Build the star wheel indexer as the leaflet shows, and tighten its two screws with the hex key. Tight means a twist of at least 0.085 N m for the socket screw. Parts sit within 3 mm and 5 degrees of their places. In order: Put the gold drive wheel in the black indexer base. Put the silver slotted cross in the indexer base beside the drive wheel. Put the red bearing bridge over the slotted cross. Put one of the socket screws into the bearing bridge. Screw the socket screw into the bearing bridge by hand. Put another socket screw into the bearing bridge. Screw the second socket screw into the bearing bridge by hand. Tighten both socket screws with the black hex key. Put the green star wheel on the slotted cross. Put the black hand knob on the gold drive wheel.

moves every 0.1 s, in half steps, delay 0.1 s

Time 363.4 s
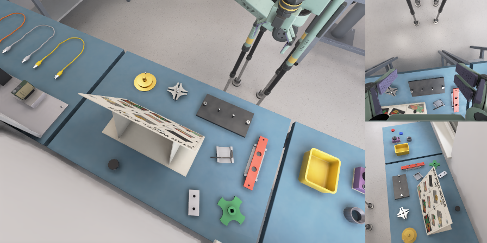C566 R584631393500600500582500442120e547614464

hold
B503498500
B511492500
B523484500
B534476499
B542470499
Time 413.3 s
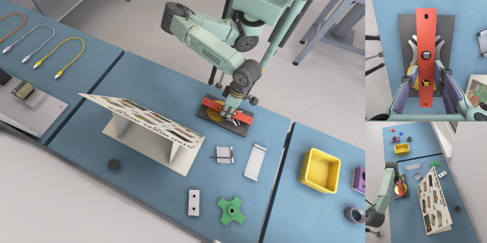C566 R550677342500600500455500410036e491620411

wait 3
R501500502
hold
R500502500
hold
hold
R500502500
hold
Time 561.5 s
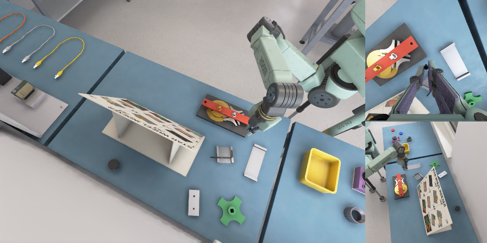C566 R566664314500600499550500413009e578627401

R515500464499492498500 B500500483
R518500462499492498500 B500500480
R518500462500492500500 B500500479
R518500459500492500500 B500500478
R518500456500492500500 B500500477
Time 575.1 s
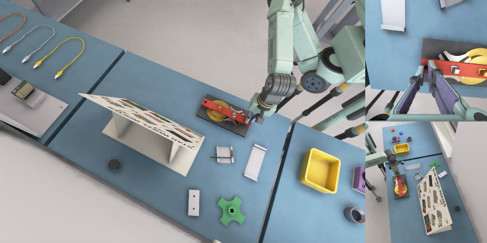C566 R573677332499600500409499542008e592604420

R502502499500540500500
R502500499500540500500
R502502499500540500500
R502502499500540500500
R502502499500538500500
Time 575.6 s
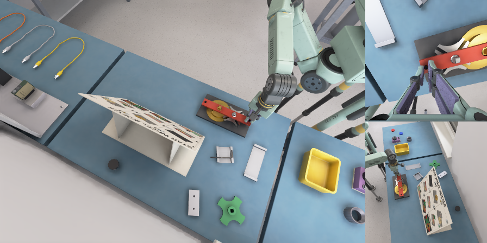C566 R574677332499600500431499573008e592604419

R502502499499538498500
R502502499499540498500
R502502499500540500500
R502502499500540500500
R502502499500540500500
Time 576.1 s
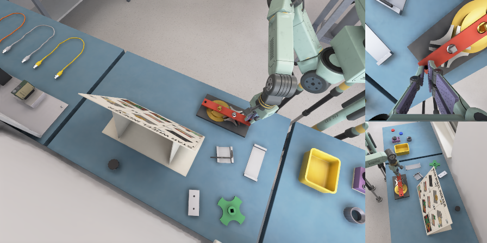C566 R574677331500600500462500592008e592604419

R500502497502540499500
R500502497502538499500
R500502497500540500500
R500502497500540500500
R500502497500538500500
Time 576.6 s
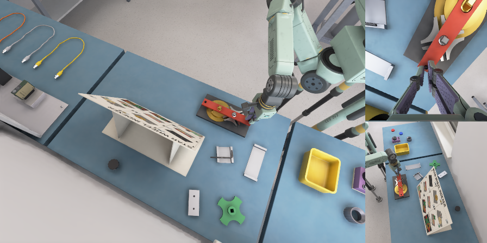C566 R574677331500600500499500600008e591604418

R500502497500540500500
R500502497500540500500
R500500497500526500500
hold
R500500500
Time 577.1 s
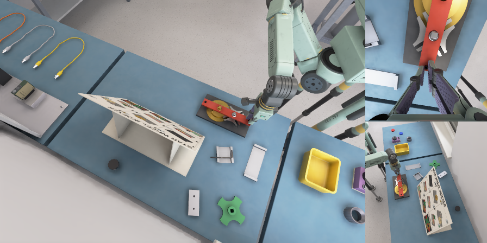C566 R574677330500600501525499597008e591604418

hold
R500500500499500498509e494512505
hold
R500502500500500500500
hold
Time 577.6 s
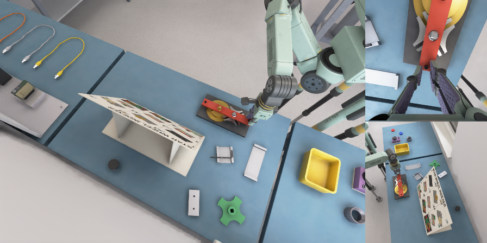C566 R574677330500600500525500597017e590605419

hold
hold
R501500502500482500500e475538511
R501500502500460500500e450578515
R500502503500440500500e438602510
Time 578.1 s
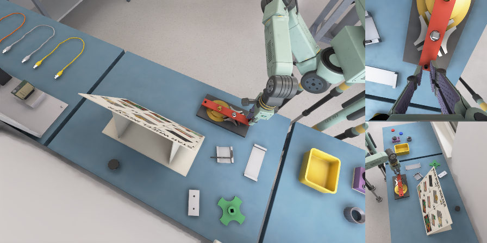C566 R575677331500600500511500599017e585614420

R501502504500424500500
R501502504500414500500e467564501
R498502504500414500500
R497502503500416500500
R497500503501416502500
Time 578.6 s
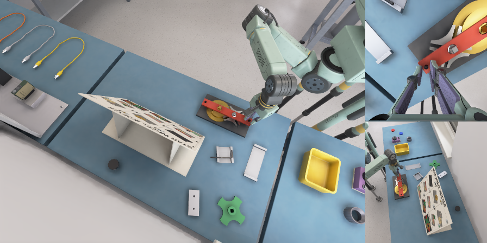C566 R574677332500600500434500575017e576631421

R497500503501414502500e496510498
R495500504502412499500e501502502
R495500504502414499500e505492503
R496500501500416500500e501498502
R496500501500412500500e497504500
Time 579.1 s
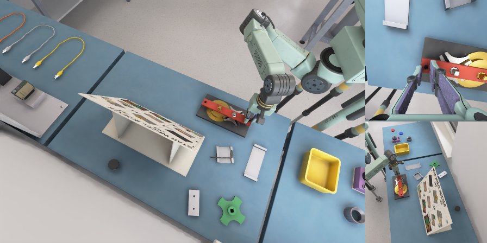C566 R573677332500600500401500512017e575633421

R496500498500414500500e503494500
R496500498500414500500e499500498
R497500500500416500500e499502498
R496500498500414500500e499502498
R496500498500414500500e502494499
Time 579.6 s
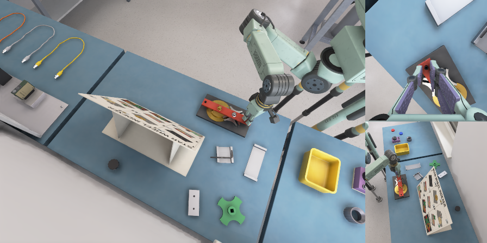C566 R572677332500600500422500437017e575633420

R497498497500414500500e499496498
R497500497500414500500e495506497
R499502496500414500500e499498496
R499500496500416500500
R499498496500414500500e499496496
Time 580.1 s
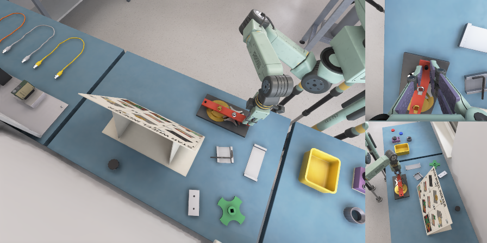C566 R572677331500600500492500400017e574633419

R501500494500414500500e499496496
R502500496500412500500e497500497
R502500496500414500500e497500497
R502500496500416500500e496504495
R503500497500418500500e500494497
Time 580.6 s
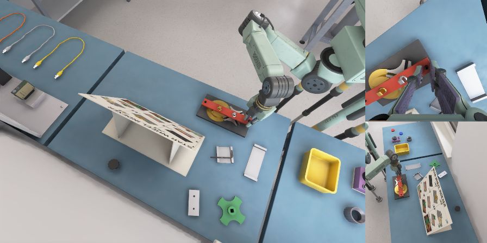C566 R572677330500600500565500424017e574633418

R503500497500430500500e502494499
R502500499500450500500
R502502499500472500500
hold
hold
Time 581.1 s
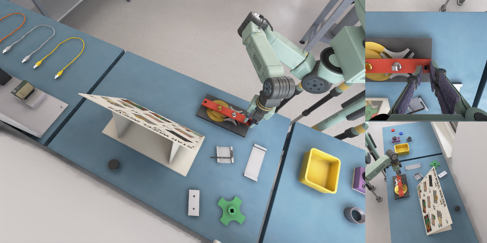C566 R573677329500600500590500455017e573634418

hold
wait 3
R500500500500500500490
hold
R499498498
hold
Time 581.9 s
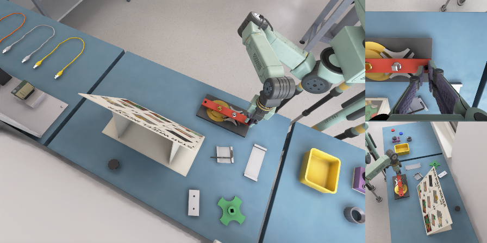C566 R572677329500600500589500455009e573634418

hold
hold
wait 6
R499500498500510500500
R497500500500526500500
R498500501498536501500
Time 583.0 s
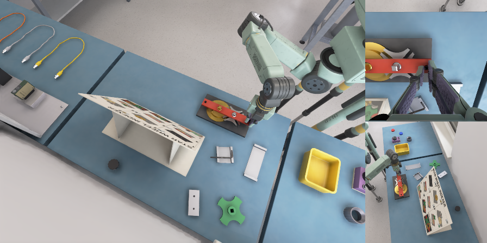C566 R572677329500600500587500450009e574633418

R498502501498540501500
R498502501500540500500
R498502501500540500500
R498502501500540500500
R498502501500540500500
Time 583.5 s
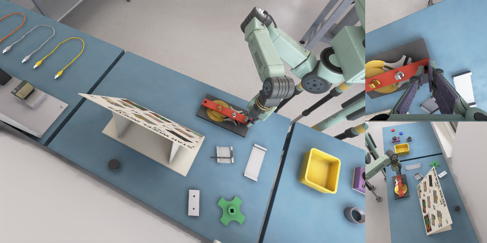C566 R572677329500600500563500422009e576628419

R498502501500540500500
R498502501500540500500
R498502501500540500500
R498502501500540500500
R498502501500540500500
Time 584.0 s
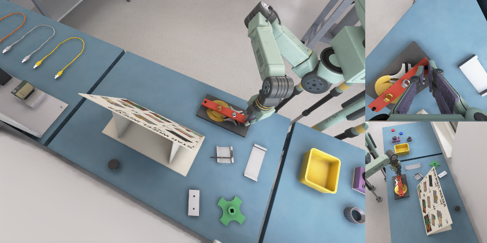C566 R572677330500600500530500405009e579623420

R498502501500540500500
R498502501500540500500
R498502501500540500500
R498502501500538500500
R498502501500540500500
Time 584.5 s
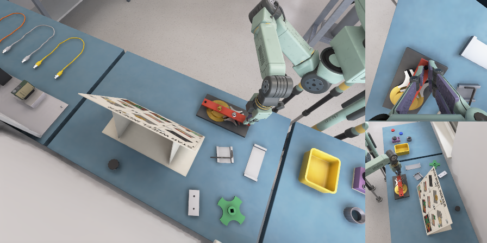C566 R571677330500600500493500400009e582619420

R500502500501540502500
R501502502500540503500
R501502502498540501500
R501502502500540500500
R501500502500540500500
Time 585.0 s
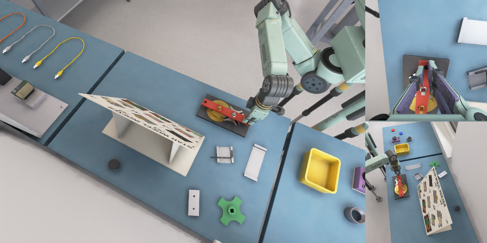C566 R572677331500600500457500410009e585613420

R501502502500540500500
R501502502500540500500
R501502502500540500500
R501500502500540500500
R501502502500540500500
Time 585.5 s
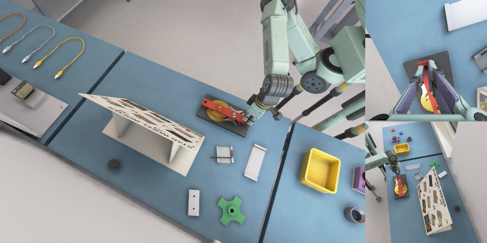C566 R572677331500600500427500432009e589608420

R501502502500540500500
R500502500500540500500
R501502502500540500500
R502500499500540500500
R502502499500538500500
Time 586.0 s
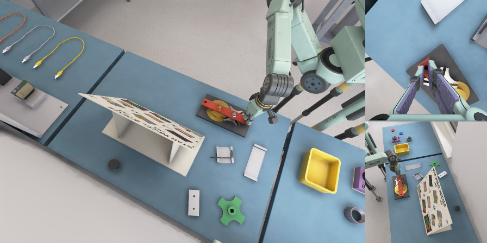C566 R572677332500600500407500463009e592604419

R502502499500540500500
R502500499500540500500
R502500499500540500500
R502502499500540500500
R502502499500540500500
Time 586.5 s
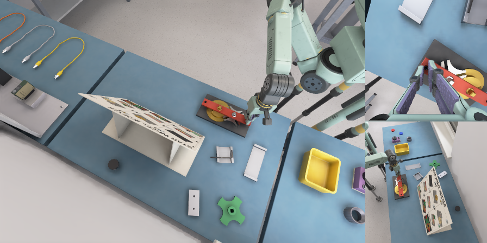C566 R573677332500600500400500500009e592604420

R502502499500538500500
R502500499500540500500
R502502499500540500500
R502502499500540500500
R502502499500540500500
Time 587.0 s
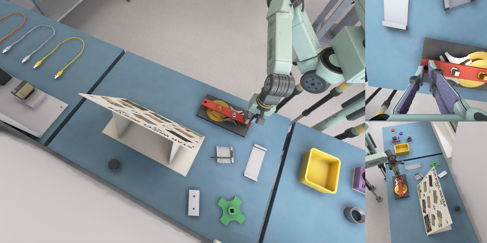C566 R573677332500600500407500537009e592604419

R502500499500538500500
R502502499500540500500
R502502499500540500500
R502502499500540500500
R500502497500540500500
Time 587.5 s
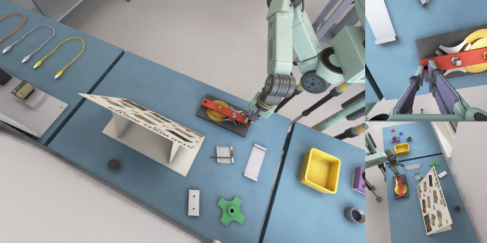C566 R574677332500600500427500568009e592604419

R500502497500538500500
R500502497500540500500
R500502497500540500500
R500502497500540500500
R500500497500540500500
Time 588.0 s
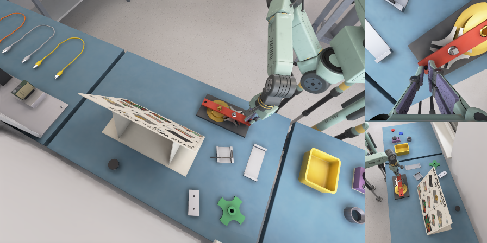C566 R574677331500600500457500590009e591604419

R500502497500540500500
R500502497500540500500
R500502497500540500500
R500500497500538500500
R500502497498540501500
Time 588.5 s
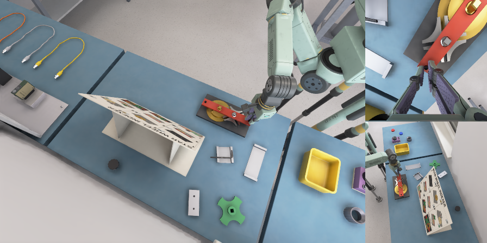C566 R574677331500600501493500600009e591604418

R500502497498540501500
R500502497500538500500
R499502498500530500500
R499502498500514500500
hold
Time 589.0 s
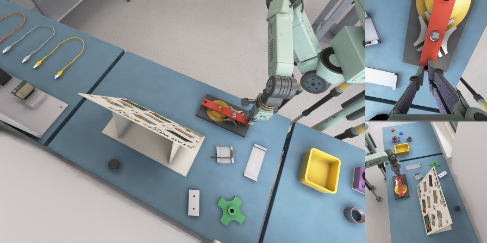C566 R574677330500600500525500597009e591604418

hold
R500500500500500500508e493510504
hold
hold
hold
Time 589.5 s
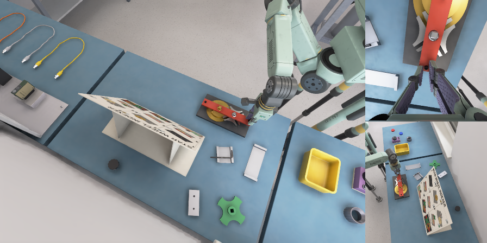C566 R574677330500600500525500597017e590606418

hold
hold
R500500500500482500500e475536508
R501500502500460500500e449578514
R500500503499440498500e434614511
R501498504500424500500e444604502
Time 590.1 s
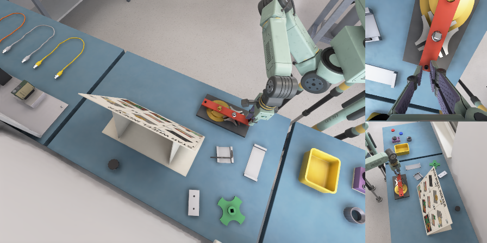C566 R574677331500600500506500600017e581620421

R501498504500416500500e469562497
R501500504501414502500
R498500504503416500500
R497500503502414499500e487528497
R497500503500414500500e500504503
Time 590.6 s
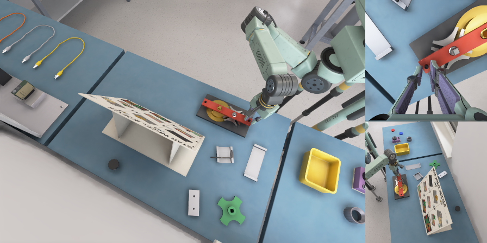C566 R574677332500600500434500575017e575633420

R497500503500414500500e503500503
R497500503500416500500e504494502
R496502501500414500500
R494500502500414500500e496508498
R494500499500414500500e506486501
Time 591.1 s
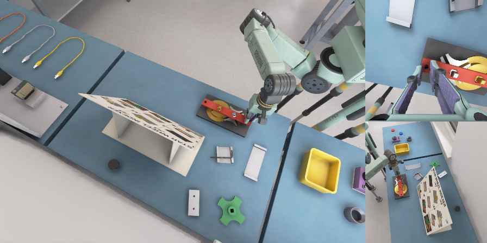C566 R573677332500600500400500503017e575634421

R496500498500416500500e502492499
R497500497500414500500e500498497
R497500497500414500500e497500497
R496500498500414500500e495508497
R497500497500414500500e497498497
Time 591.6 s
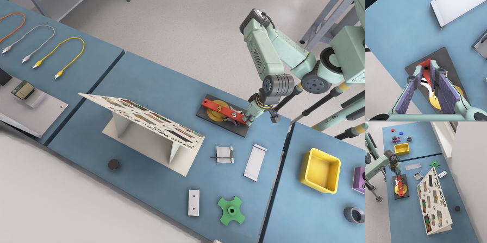C566 R572677331500600500428500431017e575633420

R496500495500414500500e499498496
R499498496500414500500e502490496
R499500496500414500500
R499500496500412500500e499496496
R500500497500414500500e500496497
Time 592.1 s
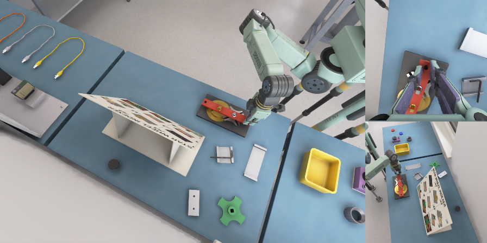C566 R572677330500600500499500400017e574633419

R502498496500414500500e497500497
R503500495500414500500e497500497
R502500496500412500500e495506494
R503500497500416500500e500494497
R502500496500430500500e502494499
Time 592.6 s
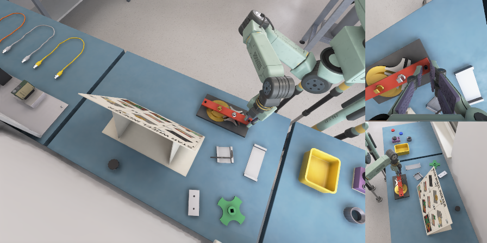C566 R572677329500600500571500430017e574633418

R502500499500450500500
R500500500500474500500
R500500500500490500500
hold
hold
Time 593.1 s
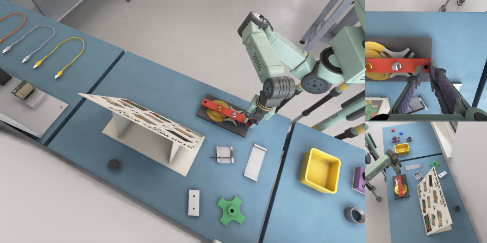C566 R573677329500600500590500455017e573634417

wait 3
R498500501500500500490
hold
R498502501
hold
hold
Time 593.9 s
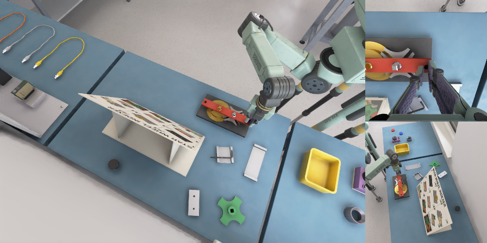C566 R572677329500600500589500455009e573634418

hold
hold
R500502500500510500500
R498502501500526500500
R498502501500536500500
R498500501500540500500
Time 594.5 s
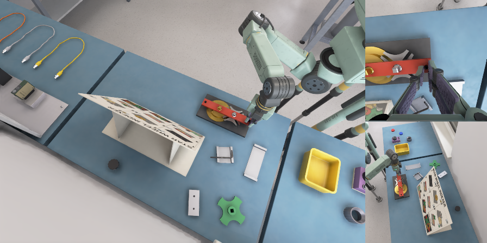C566 R572677329500600500581500442009e574632418

R498502501500542500500
R498502501500540500500
R498502501500540500500
R498502501500540500500
R498502501500540500500
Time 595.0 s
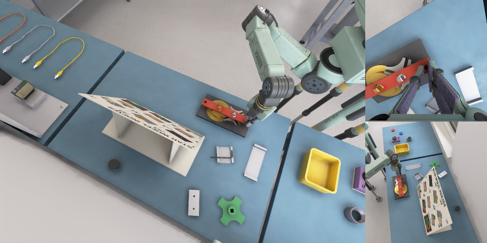C566 R572677330500600500554500416009e577627419

R498502501500540500500
R498502501500540500500
R498502501500540500500
R500500503500540500500
R500502503501540502500
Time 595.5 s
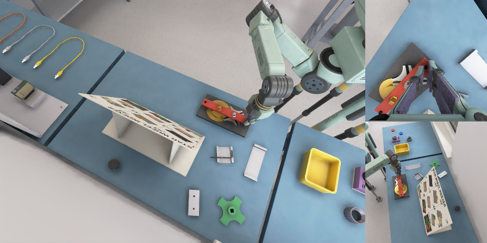C566 R572677330500600500519500402009e580622420

R500502503501540502500
R500502503500540500500
R500502503500540500500
R500502503500540500500
R500502503500540500500
